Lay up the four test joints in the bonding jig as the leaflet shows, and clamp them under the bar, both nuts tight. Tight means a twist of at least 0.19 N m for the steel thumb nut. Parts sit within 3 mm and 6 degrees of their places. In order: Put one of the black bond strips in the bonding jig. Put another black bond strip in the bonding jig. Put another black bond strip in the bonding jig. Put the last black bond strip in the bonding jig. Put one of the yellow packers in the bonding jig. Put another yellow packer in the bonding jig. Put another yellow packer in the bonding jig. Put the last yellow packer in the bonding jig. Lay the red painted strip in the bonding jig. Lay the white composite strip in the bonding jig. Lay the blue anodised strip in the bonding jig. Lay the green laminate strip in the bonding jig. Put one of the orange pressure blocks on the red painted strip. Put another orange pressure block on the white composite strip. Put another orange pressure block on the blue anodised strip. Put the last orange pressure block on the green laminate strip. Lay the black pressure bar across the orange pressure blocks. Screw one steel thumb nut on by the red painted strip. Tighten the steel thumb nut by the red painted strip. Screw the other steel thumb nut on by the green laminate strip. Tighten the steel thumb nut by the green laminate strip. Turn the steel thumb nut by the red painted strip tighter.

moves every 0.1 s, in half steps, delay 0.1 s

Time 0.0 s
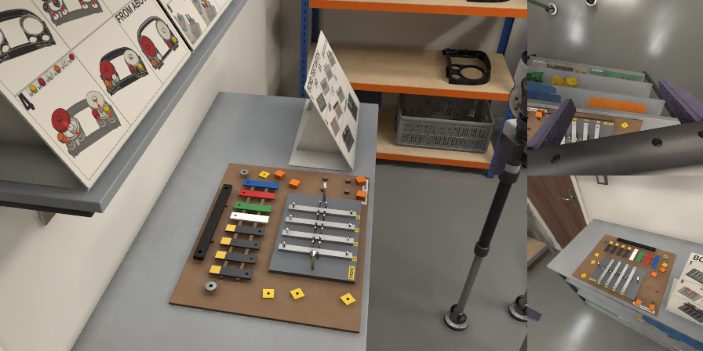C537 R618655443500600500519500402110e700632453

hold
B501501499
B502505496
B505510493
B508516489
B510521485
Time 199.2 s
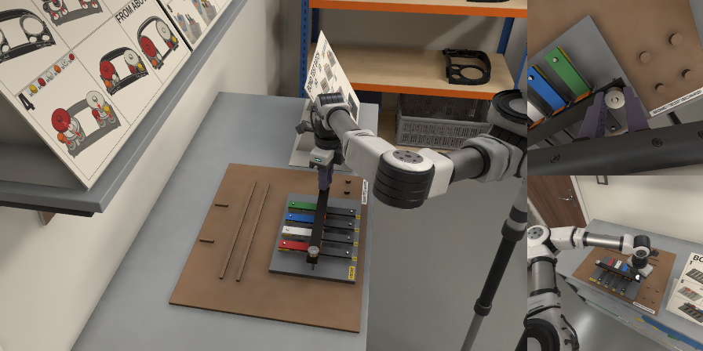C537 R537708517500600499559500581023e559638431

R500500500500620500500
R500500500500622500500
R500500500500622500500e498524496
R500500500500622500500
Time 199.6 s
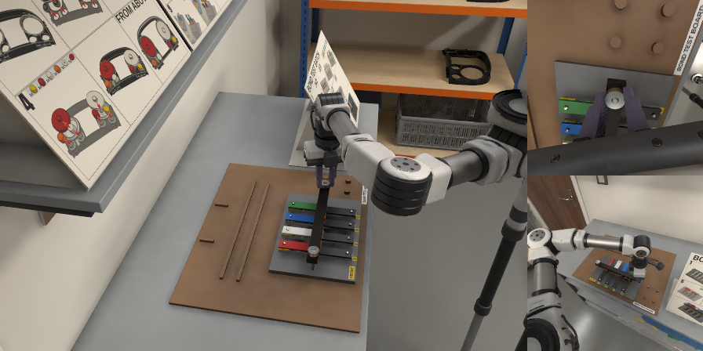C537 R537708517500600499600500505023e558641430

R500498500500622500500
R500498500500622500500
R498498500500622500500
R498498500500622500500
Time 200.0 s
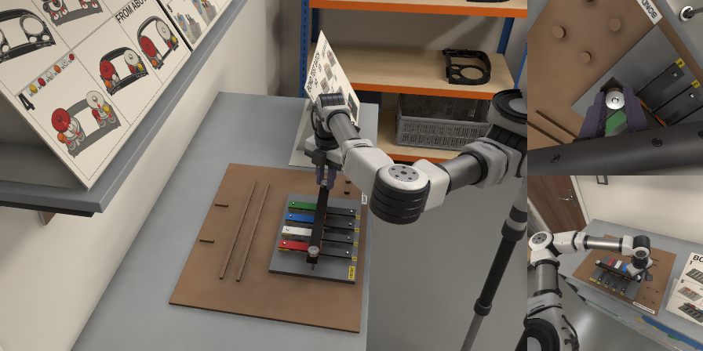C537 R537708517500600500566500425023e558645430

R498498500500622500500
R500498502500622500500
R500498502500622500500
R500498502500622500500e498518500
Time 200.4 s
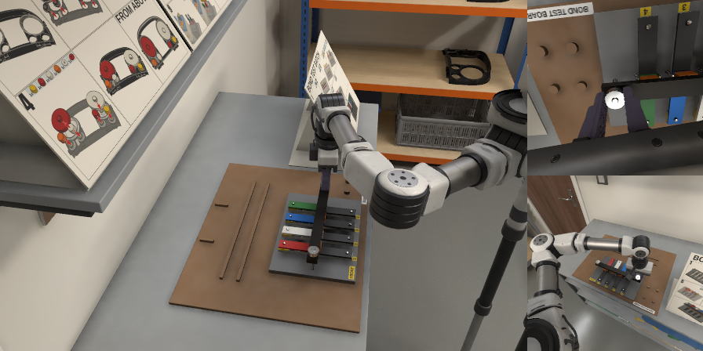C537 R537708517500600500482500402023e558647429

R500498500500614500514
R500498502500572500511
R500498502500528500500
hold
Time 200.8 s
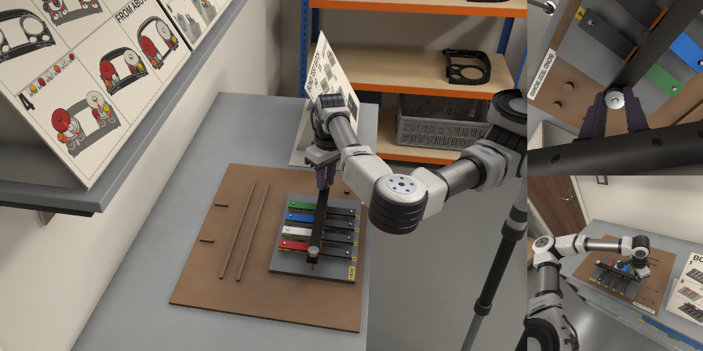C537 R537708517500600500420500441024e558650429

R500500500500490500500
R500500500500448500500
R500500500500404500500
R500500500500384500500
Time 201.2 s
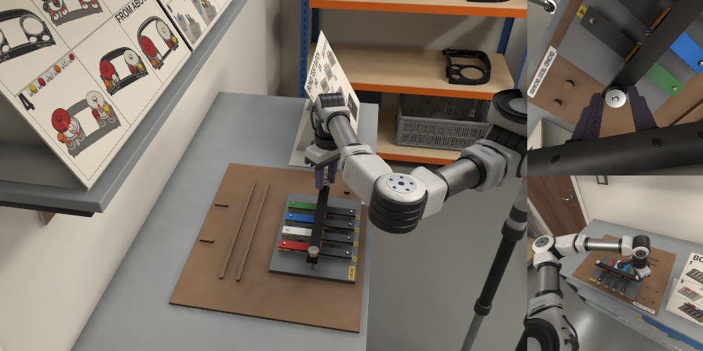C537 R537708518500600500428500431034e558649429

R500500500500380498500
R502500500500378498500
R502500500500378500500
R500500500500378500500
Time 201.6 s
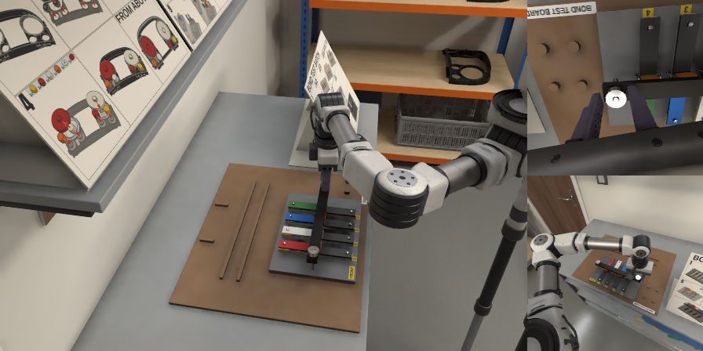C537 R537708518500600500507500400034e558647430

R498500500500378500500e502492498
R498500500500378500500
R500500500500378500500
R502500500500378500500
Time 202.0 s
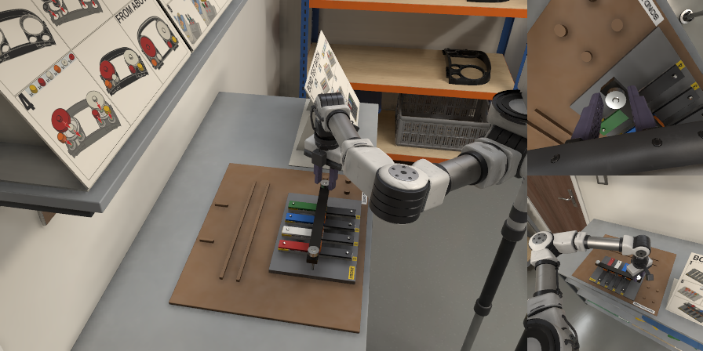C537 R537708518500600500583500444034e558644430

R502502500500378500500
R500502500500378500500
R500500500500378500500e502488500
R500500500500378500500
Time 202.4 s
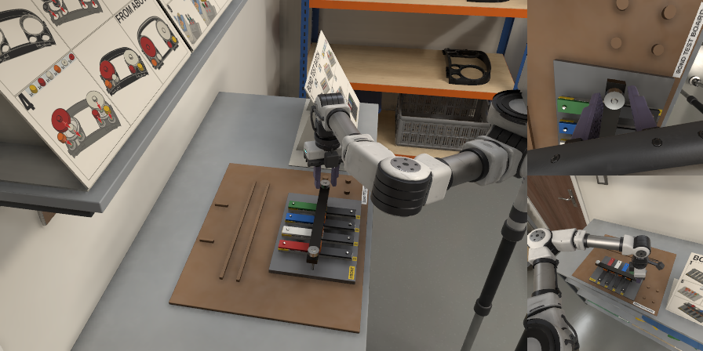C537 R537708518500600500595500530034e558640430

R500500498500378500500
R500500498500378500500
R500498500500378500500
R500498500500378500500
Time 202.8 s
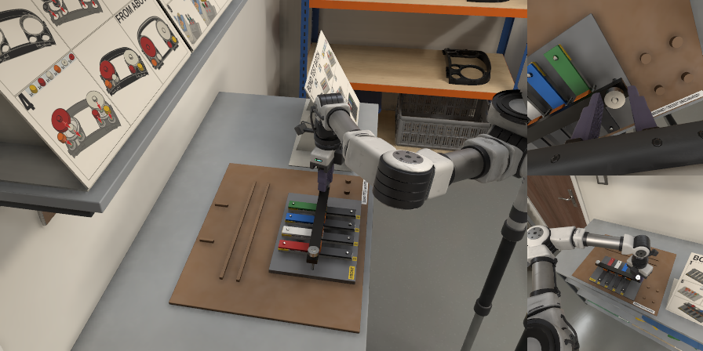C537 R537708517500600500536500593034e559637431

R500498500500378500500e502482506
R500500500500378500500
R500500500500378500500
R500500500500378500500
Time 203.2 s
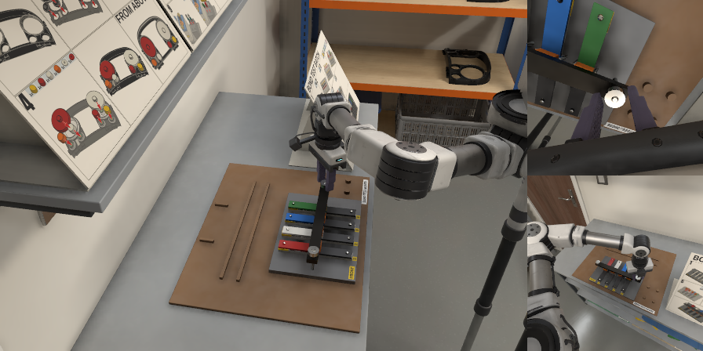C537 R537708517500600500449500586034e560632432

R500500500500388500479
R500500500500430500500
R500500500500474500500
hold
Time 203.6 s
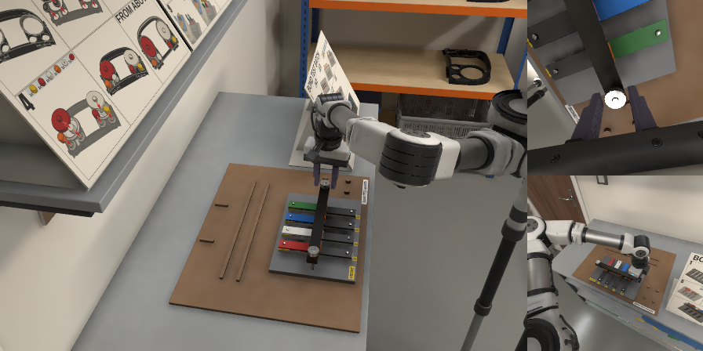C537 R537708517500600500404500529034e561627433

hold
hold
hold
R500500500500550500500
R502498502500600500500e494528495
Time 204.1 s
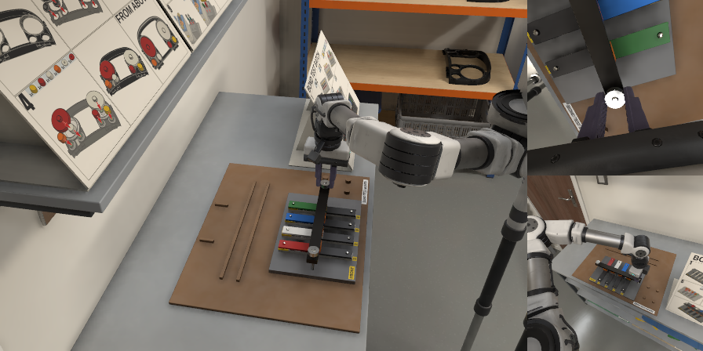C537 R537708517500600501404500527023e561627433

R502498502500620500500
R502500502500622500500
R500500502500622500500
R500500502500622500500
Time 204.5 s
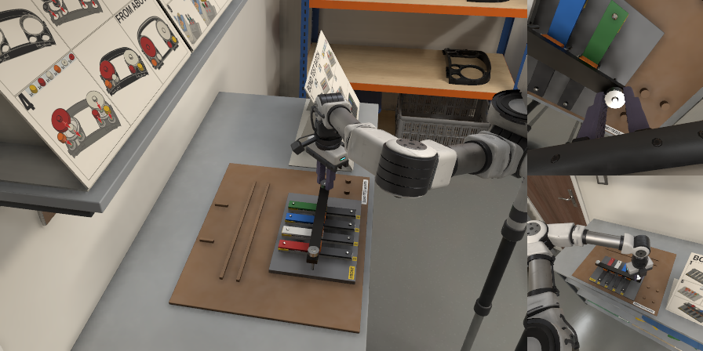C537 R537708517500600500452500588023e560632432

R500498502500622500500
R500498502500622500500
R500498502500622500500e496526496
R500498502500624500500
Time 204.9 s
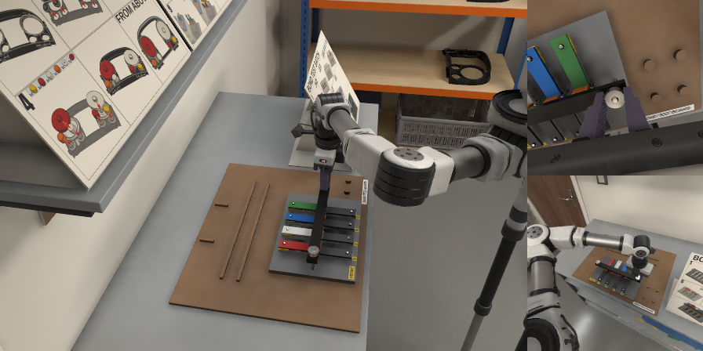C537 R537708517500600500539500592023e559636431

R500500502500624500500
R500500502500618500500
R502500502500590500500
R500500500500468500500
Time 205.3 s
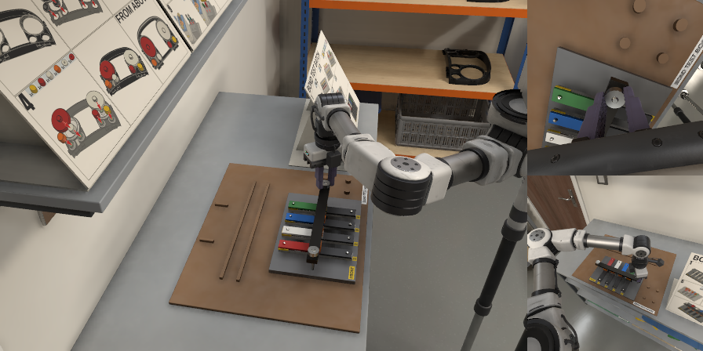C537 R537708517500600499596500528024e558641430

hold
hold
hold
hold
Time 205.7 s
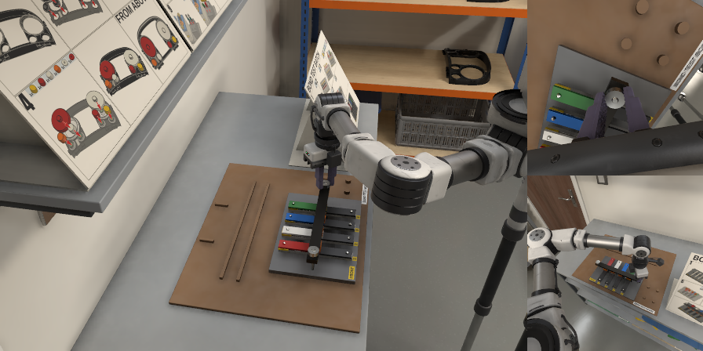C537 R537708517500600499591500541023e558640430

R500500500500542500500
R500500500500578500500
R500500500500562500500
hold
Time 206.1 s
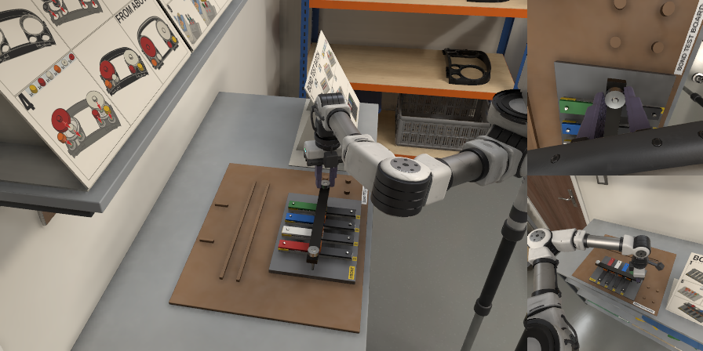C537 R537708518500600500600500509025e558641430

hold
hold
R500500498500514500500
R498500498500526500500
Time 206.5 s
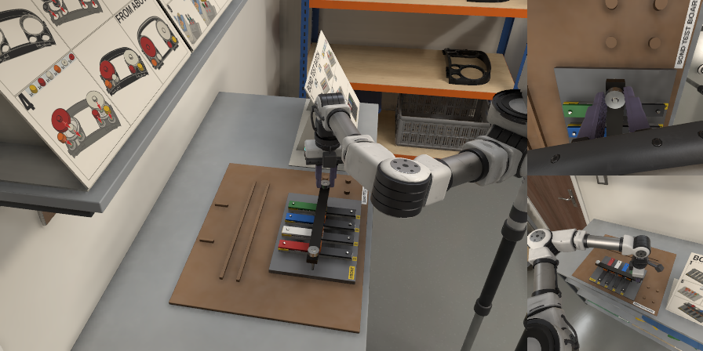C537 R537708517500600500600500504024e558641430

R498500500500520500500
hold
hold
R500500500500544500500
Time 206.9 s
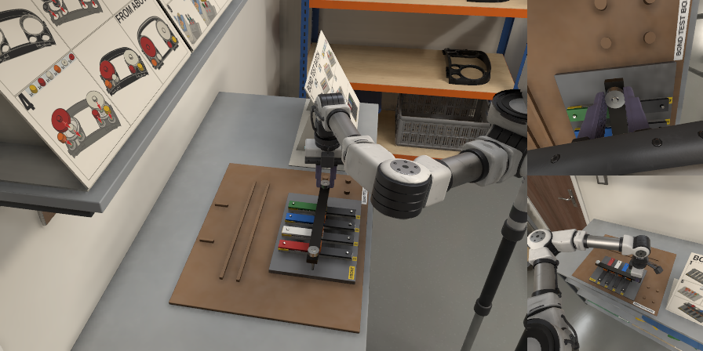C537 R537708517500600500600500492023e558642430

R500500500500590500500
R498500500500610500500
R500500500500496500500
hold
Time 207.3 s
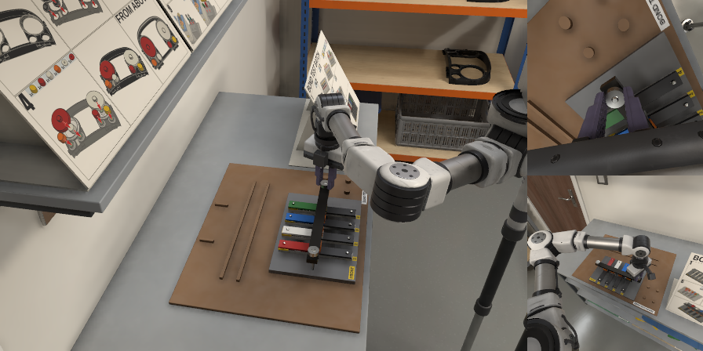C537 R537708517500600500582500443023e558644430

hold
hold
hold
R500500500500516500500
R500500502500530500500
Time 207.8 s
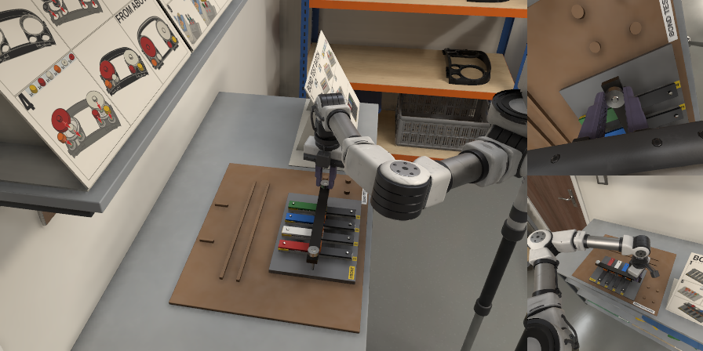C537 R537708517500600500593500463023e558643430

R500500502500526500500
hold
R500500500
hold
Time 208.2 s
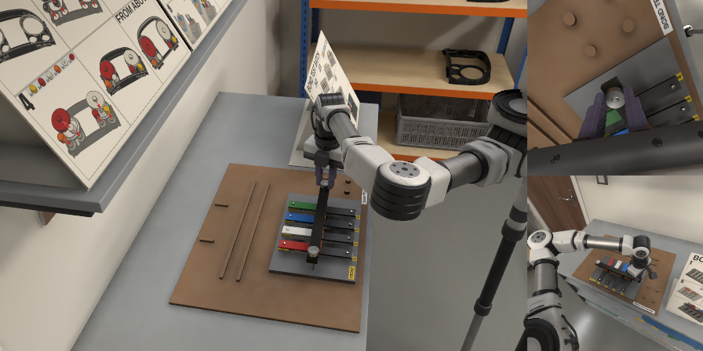C537 R537708517500600500587500450023e558643430

hold
R500500500500502500515
hold
hold
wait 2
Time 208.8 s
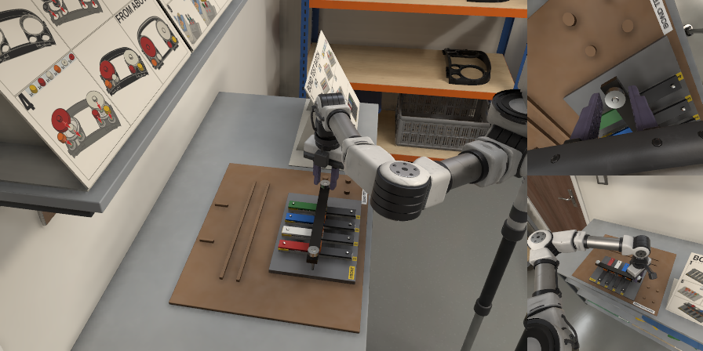C537 R537708517500600500586500450038e558643430

hold
R500490498
R500472494
R494458474500490500500
R485454445500472500500
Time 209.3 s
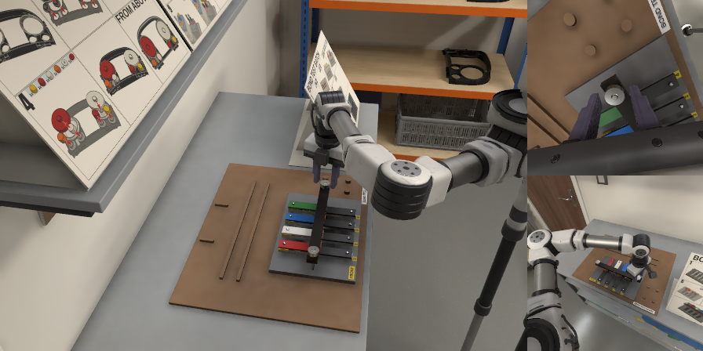C537 R537706517500600500586500449038e559642429

R484464427500454500500
R486478427500442500500
R488488431500436500500
R488492431500436498500
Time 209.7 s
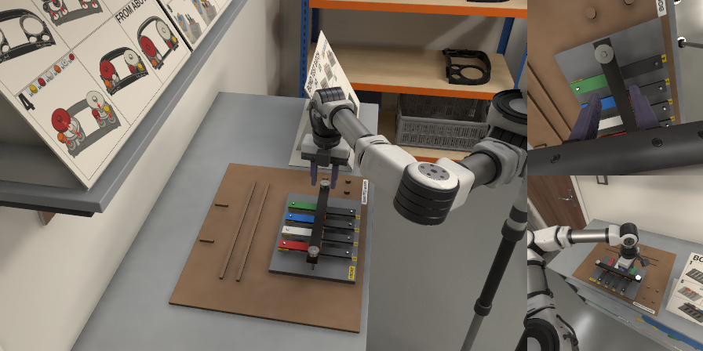C537 R534698504500600500597500478038e568637420

R488496431500436498500
R484498431500436500500
R484500433500436500500
R483500435500436500500e540500471
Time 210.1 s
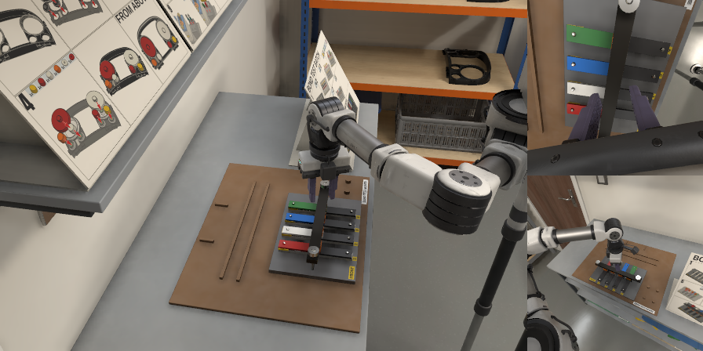C537 R531697489500600500597500525038e578635411

R485500435500436500500
R484500433500436500500
R486500431498436500500
R486502433498436500500
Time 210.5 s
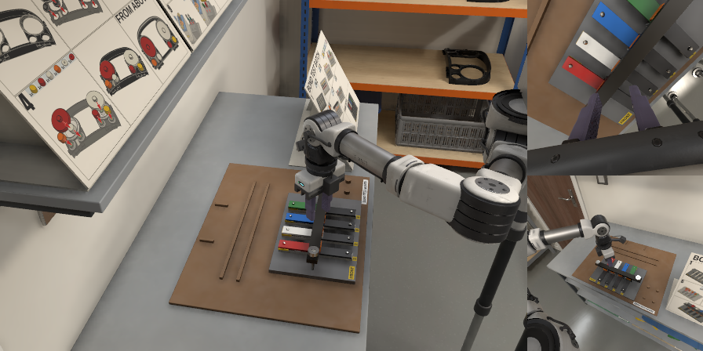C537 R528697475500600501574499567038e587634406

R487506435500440500500
R486510433500448500500
R491522445500464500500
R495540468500482500500
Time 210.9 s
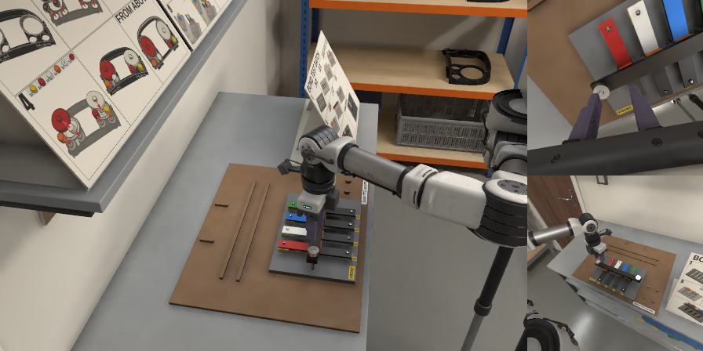C537 R525698460500600501538499592038e594633402

R499546488
R500536498
R500522502
R498514502
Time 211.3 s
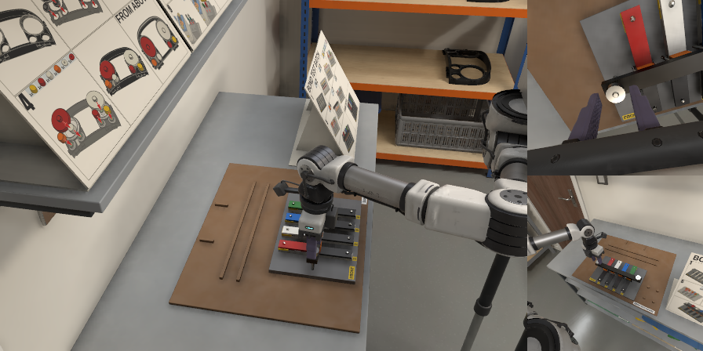C537 R525706456501600501531499595038e595636401

R498510502
hold
hold
hold
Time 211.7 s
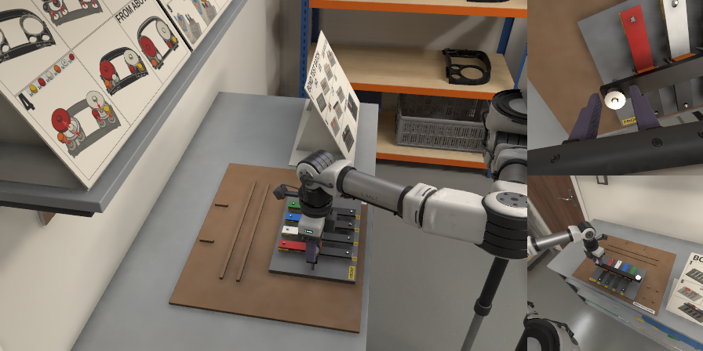C537 R524708456500600501531499595038e595637401

R500500500500500500475
hold
hold
hold
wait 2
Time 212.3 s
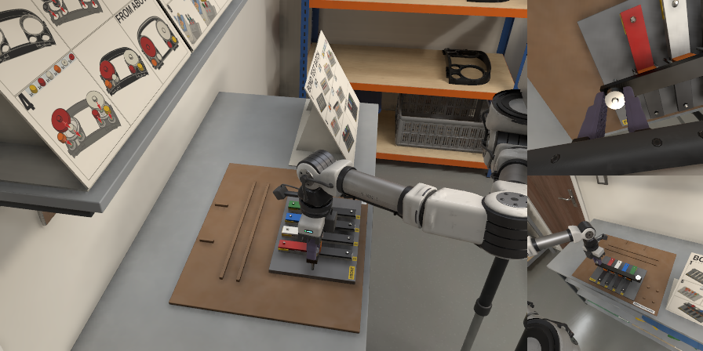C537 R524708456500600501531499595023e595637401

R500500500500514500500
R500500500500540500500
R500500500500560500500
R500500500500566500500
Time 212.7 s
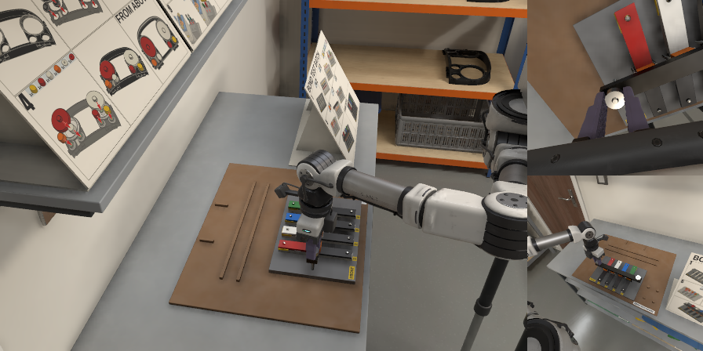C537 R524708456500600500543499590023e595638401

R500498500500556500500
R500498500500540500500
R500498500500528500500
R500498500500522500500
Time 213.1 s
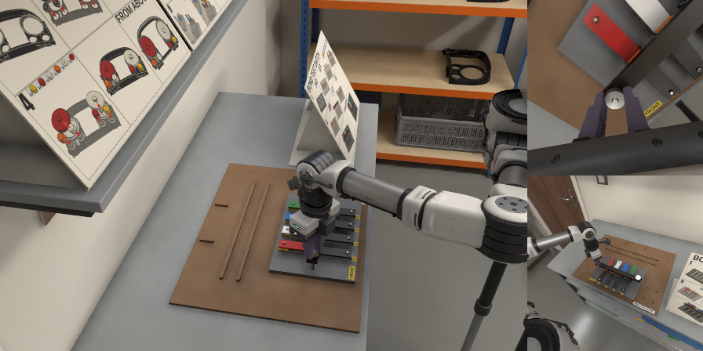C537 R524708456501600500574499567023e594639400

R500498500500522500500
R500498500500522500500
R500498500500522500500
R500498500500522500500
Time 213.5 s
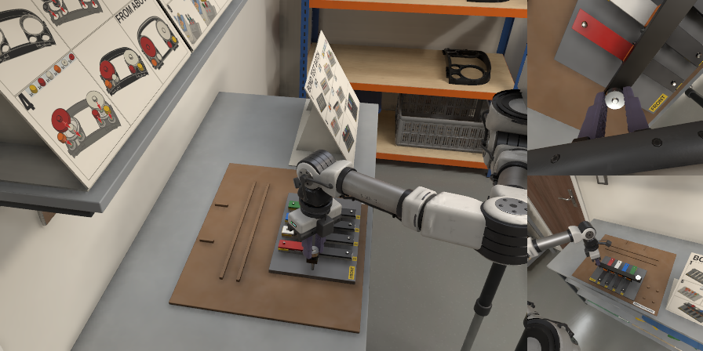C537 R524708456501600500584500554023e594640400

R500498500500524500500
R500498500500524500500
R500498500500522500500
R500498500500522500500
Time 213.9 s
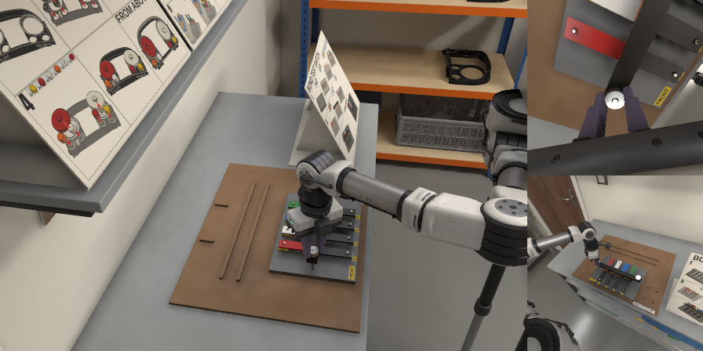C537 R524708456501600500592500539023e594641400

R500498500500524500500
R500498500500524500500
R500498500500522500500
R500498500500522500500
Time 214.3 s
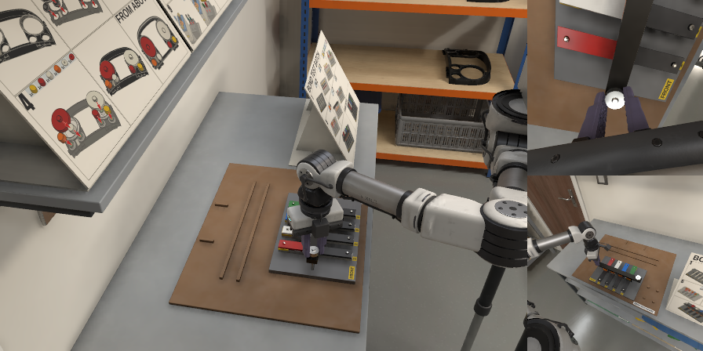C537 R524708456501600500597500524023e594641400

R500500500500500500500
hold
hold
hold
